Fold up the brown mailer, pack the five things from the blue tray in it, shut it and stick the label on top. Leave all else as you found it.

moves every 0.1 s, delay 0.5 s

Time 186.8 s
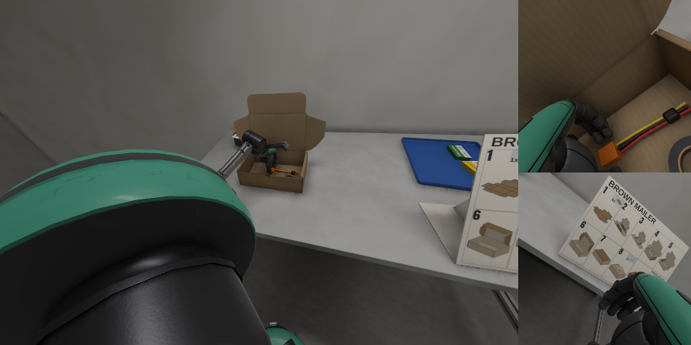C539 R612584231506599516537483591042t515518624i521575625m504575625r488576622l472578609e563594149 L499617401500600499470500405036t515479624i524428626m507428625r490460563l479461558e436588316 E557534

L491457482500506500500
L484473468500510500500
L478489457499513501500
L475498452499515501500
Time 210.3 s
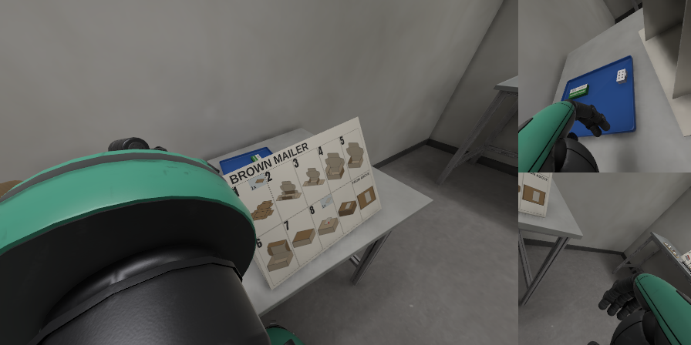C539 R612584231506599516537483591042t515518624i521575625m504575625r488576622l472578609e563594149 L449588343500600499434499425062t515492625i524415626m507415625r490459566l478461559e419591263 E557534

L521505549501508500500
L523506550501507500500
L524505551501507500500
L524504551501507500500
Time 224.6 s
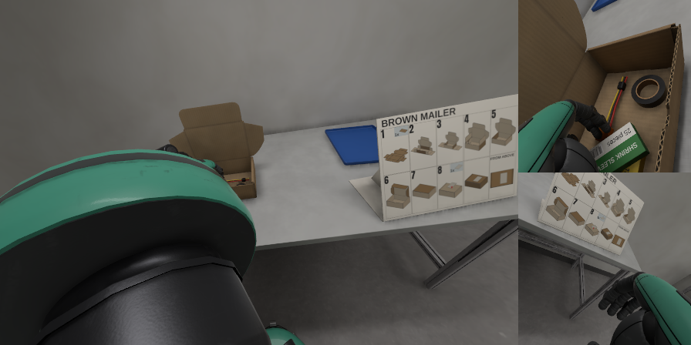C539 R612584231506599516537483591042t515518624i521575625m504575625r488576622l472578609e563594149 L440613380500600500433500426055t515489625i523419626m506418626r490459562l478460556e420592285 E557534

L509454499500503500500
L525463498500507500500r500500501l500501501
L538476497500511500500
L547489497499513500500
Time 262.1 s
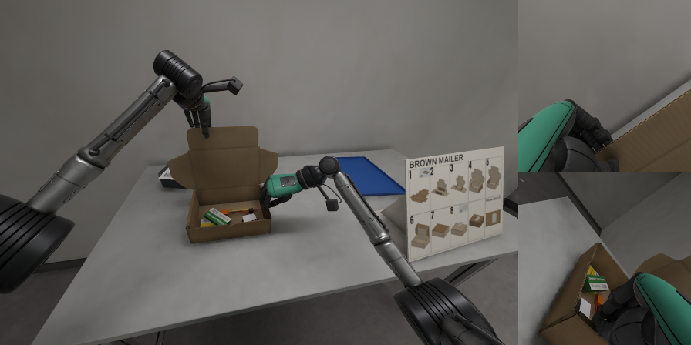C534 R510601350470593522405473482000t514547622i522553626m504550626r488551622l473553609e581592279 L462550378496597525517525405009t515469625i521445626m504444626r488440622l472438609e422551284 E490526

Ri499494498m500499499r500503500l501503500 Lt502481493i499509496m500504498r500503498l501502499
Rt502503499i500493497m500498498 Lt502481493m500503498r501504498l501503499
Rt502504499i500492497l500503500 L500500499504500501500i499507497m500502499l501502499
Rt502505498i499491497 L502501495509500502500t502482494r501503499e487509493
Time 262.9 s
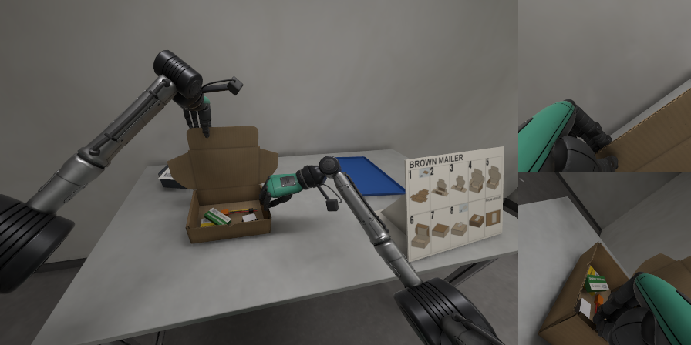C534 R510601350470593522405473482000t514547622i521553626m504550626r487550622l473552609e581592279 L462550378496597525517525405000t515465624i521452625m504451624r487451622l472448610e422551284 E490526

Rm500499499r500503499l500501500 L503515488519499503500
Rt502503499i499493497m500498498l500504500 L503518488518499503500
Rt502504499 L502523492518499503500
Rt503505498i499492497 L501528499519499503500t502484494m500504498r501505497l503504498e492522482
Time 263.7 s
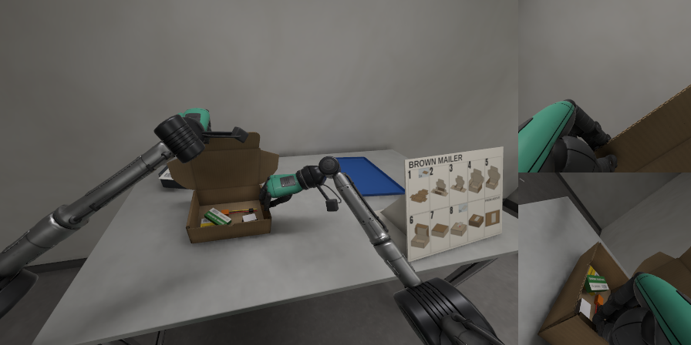C534 R510601351470593522405473482000t513547622i522552626m504550626r487549621l472550609e581592279 L463551370489576564513565425000t515464624i521451625m504450625r487450623l471447610e409566272 E490526

L497542524517500502500e515516499
Rt502500500i499495498m501499498r500503500l501503500 L497542526512500502500r500503499l500501500e518510505
Rt502501500i499494498 L498534521506500501500
Rt503503499i499493497 L499523511501500500500r501507497
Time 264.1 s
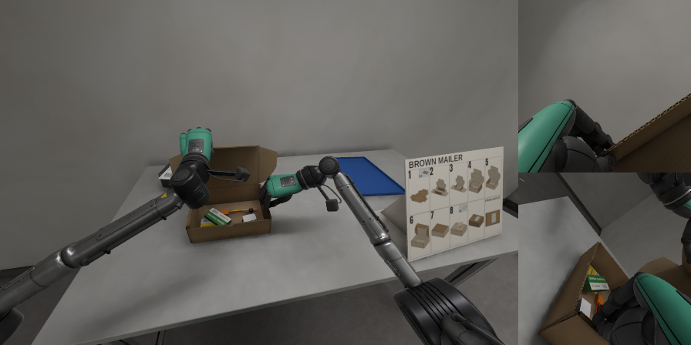C534 R510601351470593522405473482000t513547622i522552626m503550625r487551621l472553609e581592279 L463560370485552584509585449000t515463624i521450626m504449625r487450622l473450609e407575265 E490526

Rt503506498i499492497m501497498
Rt503506498i499491497 L501511501
Rt502501500i499494498m500495499r500496500l500496500
L500501501500500500500
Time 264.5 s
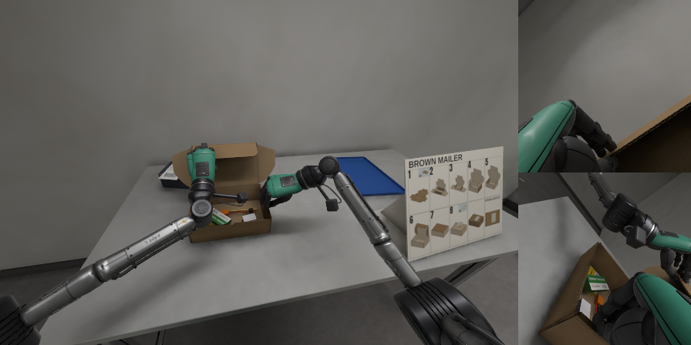C534 R510601351470593522405473482000t513547622i522552626m503549626r487548621l472550610e580592279 L462571379483527595504596474005t515465624i521447626m503445626r487448624l472450609e412581265 E490526

hold
Rt502501500m501499498r500503500l500500499
Rl500503499
Rt502503499i499493497m501498498 L500501501500500500500
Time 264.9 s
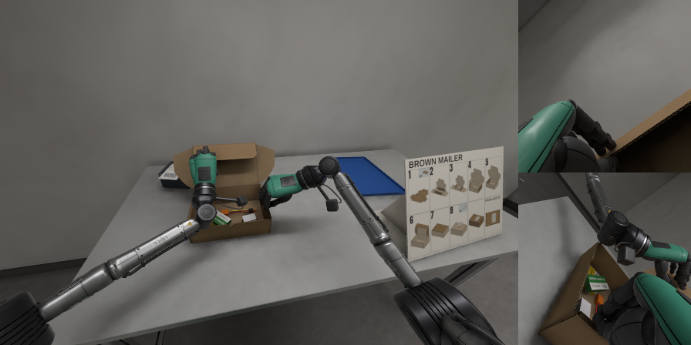C534 R510601351470593522405473482000t514547622i522553626m504551625r487551621l473553610e581592279 L461574381482523596503597478006t515466624i522446627m503443627r486447624l472451609e414582266 E490526

Rt503505498i499492497
Rt503506498i499491497m500496498
Rt502503499i499493497m500494498r500496500l500497501 L500504502
Rt502501500i499494498m500494499 Lm501506497l500501500
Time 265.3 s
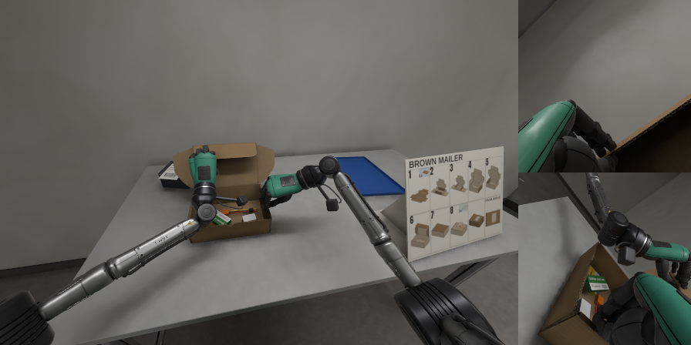C534 R510601351470593522405473482000t513547622i522552626m503550626r487547621l473549610e581592279 L462573381482520596502598480003t515464624i521447626m503445627r486448624l472451609e414582266 E490526

R500496500t502497501i499498499m500499500r500500501l499500501 Lt500492498i499507498m501503499r501503499
R501481500499501500500t502483503i501512501m500511501r499513502l497514502 Lt500499500i500499500m499500500r500500501l500499500
R502475501499501500500t502474503i500528501m500531501r499530502l499531501 Lt500501500m500499500r500499500
R501484500t501469502i500531500m500537501r500534499l501531499 Lt500501500i500498501m500499500r500498500l500497500
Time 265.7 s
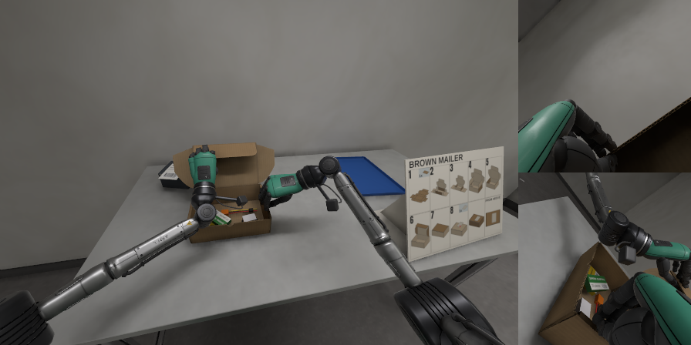C534 R510601351470593522405473482000t514547622i522552626m504551625r487551622l472552609e581592279 L461572381482519597502598481001t515463623i521448626m503447626r486449623l472451609e414581266 E490526

Rt500475499i499521498m501524498r501523498l503522498 Lt500501499i500498500m500498499r500498499l500497500
Rt499485499i499509498l502511498 Lt500502499i500494501m500497499r500497499l500496500
Rr501504499 Lt500508500i500491499m500492500r500487500l499487501
Lt500514501i500488497m500486499r501483499l499483500
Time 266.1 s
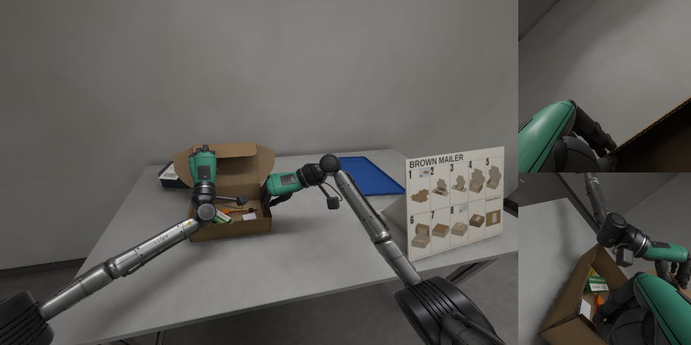C534 R511598350470593521405473483000t514543623i522554626m503552626r487552623l471554611e581591280 L462572381482519596502598481004t515465624i521447626m503446627r487448624l472452609e414581265 E490526

Lt500518501i499479495m501481498r502478496l500483500
Lt500519501i499477495m501479497r501483498l500483500
Lt500517500i499474495m502477496r501488500l499481500
Lt500510500i500489501m501487499r500492501l500487500
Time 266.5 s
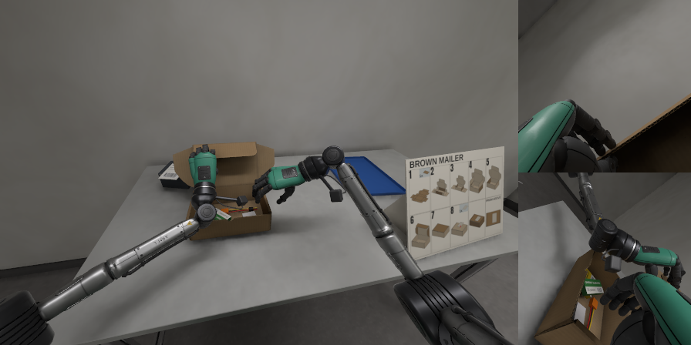C534 R511594350470593521405474483059t515511624i521584625m504585625r487584622l472586610e581590281 L462572381482520596502598480009t515466623i521442627m503443626r486445624l473448609e414581265 E490526

Lt500503499i500501503m500498501r500495500l501492499
Lt500498500i501507504m499505503l502495499
R501499501499501501500 L500502497499501500500r500499500l502495499
R503496502497503503500 L500508483497504499500i500502501
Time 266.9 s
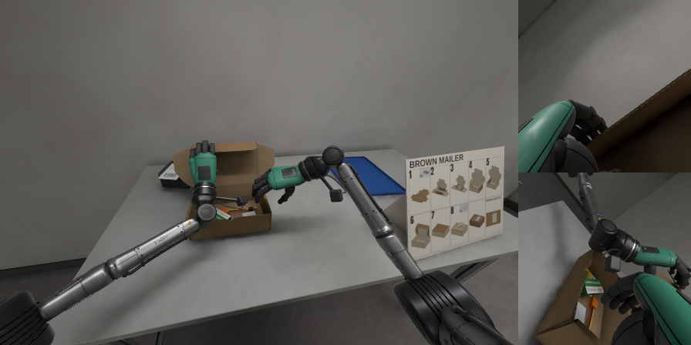C534 R511594350470593521405473483063t515508624i521585625m504586625r488586621l472588609e581590281 L462573381482520596502598480049t515485625i521421623m504422624r488422621l472427610e414581265 E490526

R505493504495506506500 L499512469494507498500i500501500r500501500l501500500
R508492504493508508500 L495510459493510495500i500503500m500503500l500501500
R509494504491510510500 L491506458494510491500i500505500l499502501e464496468
R510495505490511511500 L487503469497506487500i500505500m500506499r500502500l499503501
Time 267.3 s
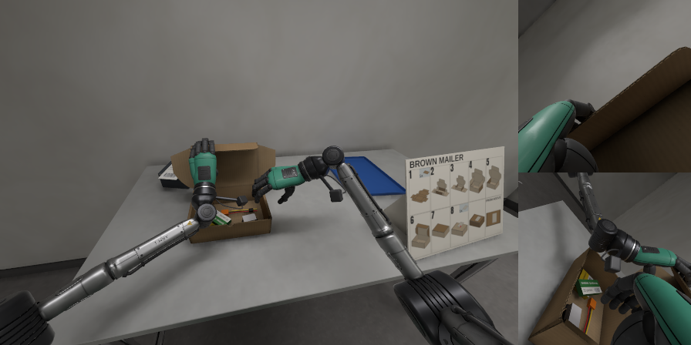C534 R511594350470593521405473483063t515508624i521585625m504586625r488586621l472588609e581590281 L462573381482521596502598480066t515493624i521412624m504412624r488413622l472411609e415581265 E490526

R511494505491511512500 L484502481500502484500r500502500
R512495505491511512500 L482502487502501482500i499500500m500504499l500501500
R512495505490511511500 L481502488503500481500i500499500
R510495505490511511500 L480503488503500481500m500503500r500499500
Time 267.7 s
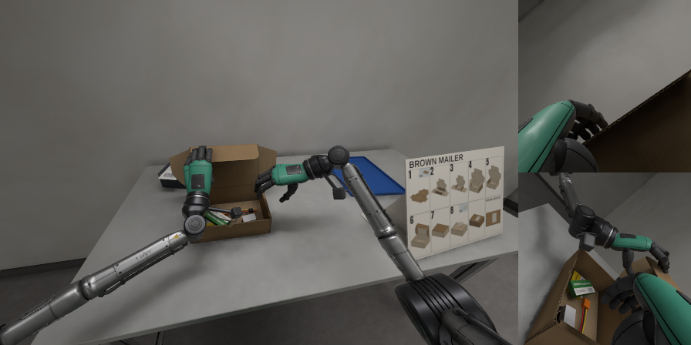C534 R513591351464592517407465493063t515508624i521585625m504586625r488586621l472588609e581591280 L461576370492527596503596473066t515492625i521411625m504411626r488412622l474409609e405583257 E490526

R510495504491511512500 L482501487503500481500m500499501
R510495504491511512500 L483501486503500482500m500498501
R511495504490511511500 L484500487503500482500e494500488
R511496504490511511500 L482501488502500482500e492497488
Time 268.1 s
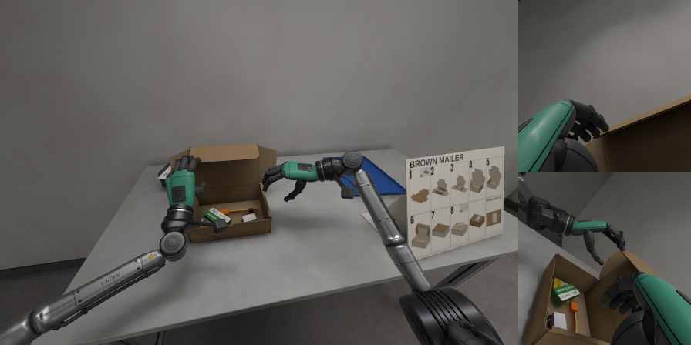C534 R517588353451587511414450513063t515508624i521585625m504586625r488586621l472588609e582594276 L456576360504529596522593471062t515492625i521416625m504414625r488415622l473412609e397582247 E490526

R510496503491511511500 L481501490501502482500m500499500
R509496503491511512500 L480501494499504483500
R509496504490511512500 L480502498496506484500
R509496506490511511500 L480501502494509485500
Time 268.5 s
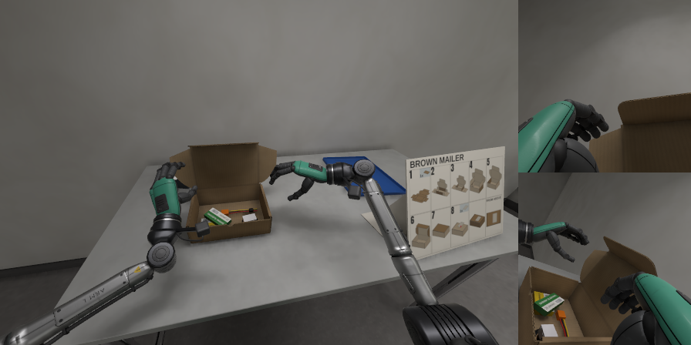C534 R521586355439578508428440534063t515508624i521585625m504586625r488586621l472588609e582597271 L448577354511522597547585475062t515492625i521415625m504416625r488414622l473412609e395584241 E490526

R507495508491511511500 L480501504493511487500
R506496509491511511500 L479501504493511487500
R506497509491511512500 L478502504493511487500
R506497509491511512500 L479501505493511488500e490487486
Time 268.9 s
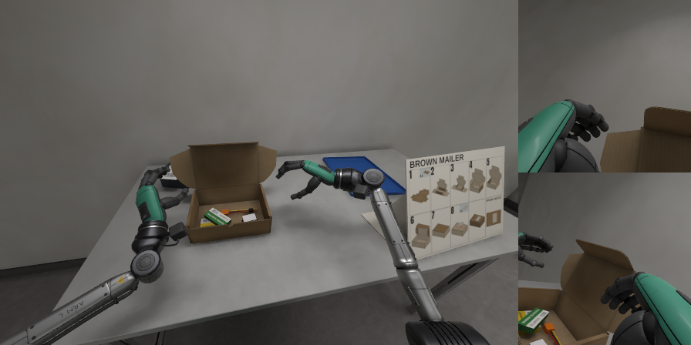C534 R525584356427568508446436554063t515508624i521585625m504586625r488586621l472588609e581600266 L441577350519517597567570474062t515492625i521415625m504415626r488414622l473412609e391582235 E490526

R506497509490511512500 L480501505493511488500e494492486
R506497510490511511500 L480501505493511487500e496495488
R506497509491511511500 L480501506493511487500e497497491
R505497509491511511500 L483501507493511488500e500503495
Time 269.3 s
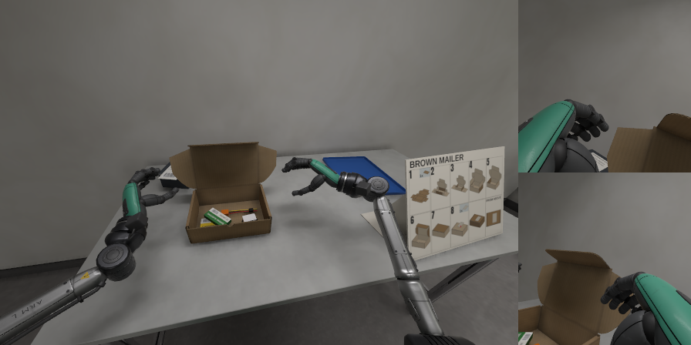C534 R528581360419557512466437570063t515508624i521585625m504586625r488586621l472588609e579603262 L433578351537520591574552458062t515492625i521415625m504414626r488414622l473412609e385575229 E490526

R505496510490511512500 L486501510494512489500
R505497510490511512500 L491502513496514489500
R505497509491511511500 L496502516497515490500
R505497509491511511500e495502495 L500503517497515490500
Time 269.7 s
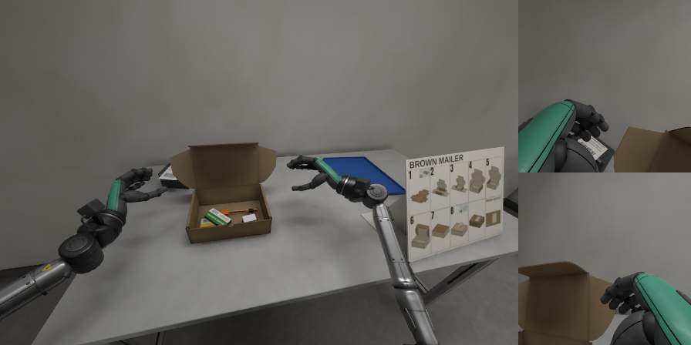C534 R530580364412544518489444582063t515508624i521585625m504586625r488586621l472588609e575605259 L425579353555520581574533441062t515492625i521415625m504414626r488414622l473412609e382571224 E490526

R505496509490511512500e500501496 L502502519498515491500e507501527
R504497510490510512500e497501499 L502503519498515491500e507497531
R502498511490507512500e498499504 L504502519498515492500e508495532
R498498515491499512500e507494513 L513502518499512494500e509494531
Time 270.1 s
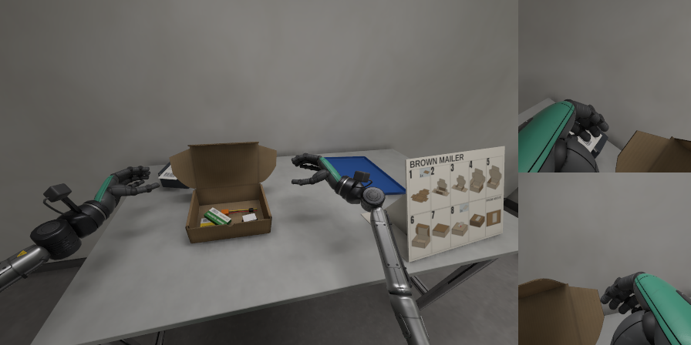C534 R532577369409532527512457590063t515508624i521585625m504586625r488586621l472588609e572607257 L420579357572515567566515426062t515492625i521415625m504414626r488414622l473412609e382572225 E490526

R495501518491492511500 L522501517499509496500e509493528
R495502519493487509500 L526500515499505498500e508494522
R493503518494485508500 L524499511500503500500e506495515
R492502518495484508500 L514500505
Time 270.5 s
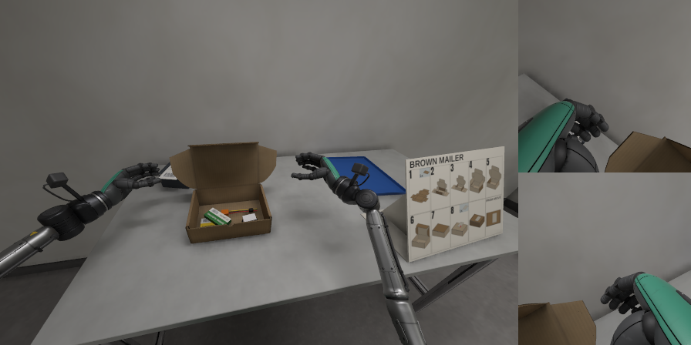C534 R534576373410521538532474591063t515508625i521585625m504586625r488586621l472588609e570608256 L420580364587505548548504413062t515492625i521415625m504414626r488414622l473412609e386574236 E490526

R489502518496485508500 L504500501
R480501514497488506500
R471501510497491503500
R469500505499494501500
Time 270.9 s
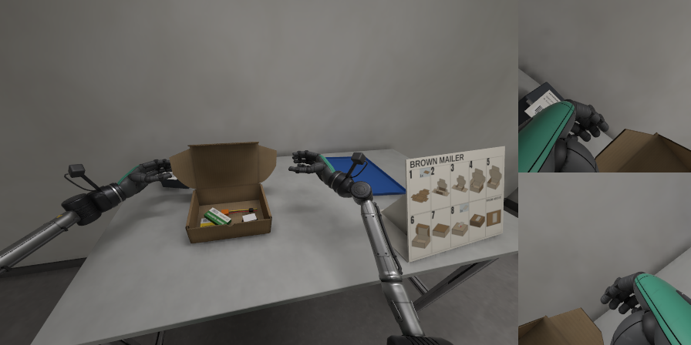C534 R532576380404511527526491596063t515508624i521585625m504586625r488586621l472588609e572604264 L428581371594499535535499406062t515492625i521415625m504414626r488414622l473412609e390571247 E490526

R474500501500497500500
R484500499
hold
R500500500
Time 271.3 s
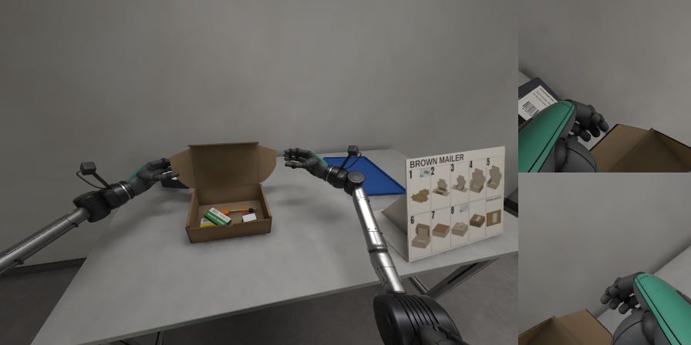C534 R527576386400500506506499600063t515508625i521585625m504586625r488586621l472588609e570597277 L432580372594500534534500406062t515492625i521415625m504414626r488414622l473412609e391571249 E490526

L500500500
hold
R501499498 L501500498 B501501500
R503499496 L503500496 B504503500
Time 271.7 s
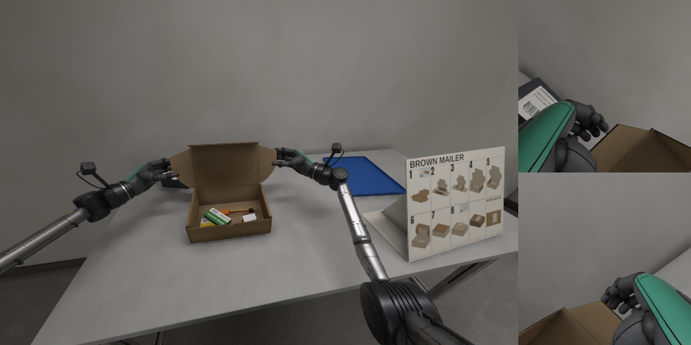C534 R516576387400500499499500600063t515508625i521585625m504586625r488586621l472588609e565595281 L432581372594500534534500406062t515492625i521415625m504414626r488414622l473412609e391571249 E490526

R506500495 L505500494 B506504500
R506501494 L506500494 B508505500
R508500492 L508500492 B510507499
R510500490 L510499490 B511508499
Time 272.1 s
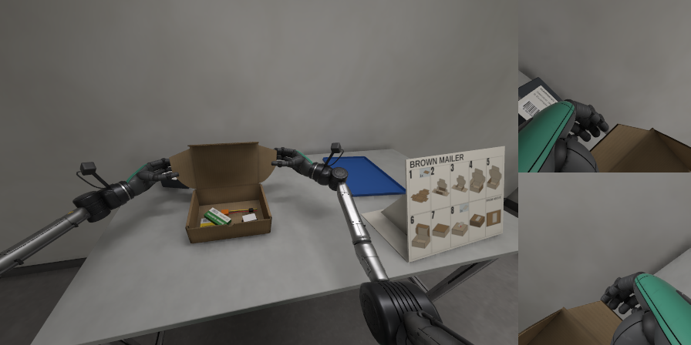C534 R516577388400500500500500600063t515508625i521585625m504586625r488586621l472588609e565595281 L432581372594500534534500406062t515492625i521415625m504414626r488414622l473412609e391571249 E490526

R510499490 L510500490 B512508500
R509499489 L509500489 B512508500
R510500490 L510500490 B512508499
R509501490 L510499490 B511508499
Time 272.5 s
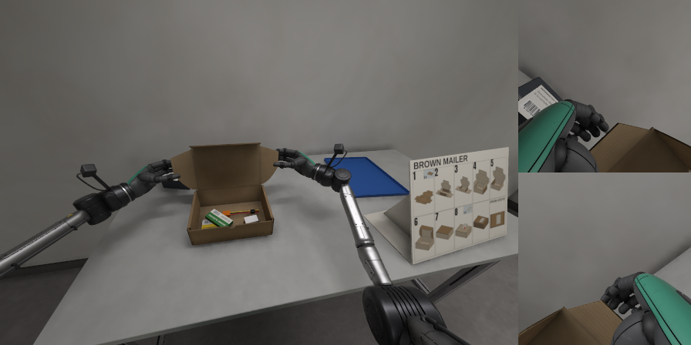C534 R518577386400500500500500600063t515508625i521585625m504586625r488586621l472588609e566597279 L434581370594500534534500406062t515492625i521415625m504414626r488414622l473412609e389571248 E490526

R508499491 L508499491 B511507500
R506499493 L506500492 B509506500
R505499495 L505500495 B506504500
R504500496 L504499497 B504503500
